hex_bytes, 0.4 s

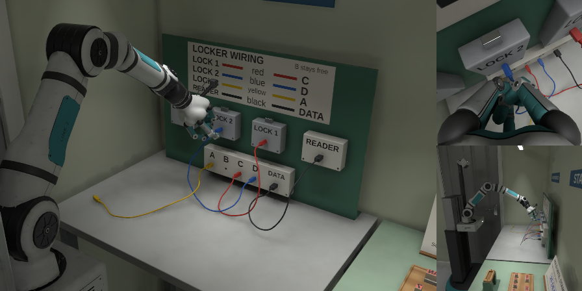R -5 588 1422, 58 73 37, -26 59 -76, 33, tips 0 20 121, -21 6 83, 16 21 147, -16 21 147, 11 14 100. Base. Camera 788, 1 41 91, 100 -1 0

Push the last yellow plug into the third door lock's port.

8357B0607800800800C2C8007FA816800800800800800800800800800800800800800800800
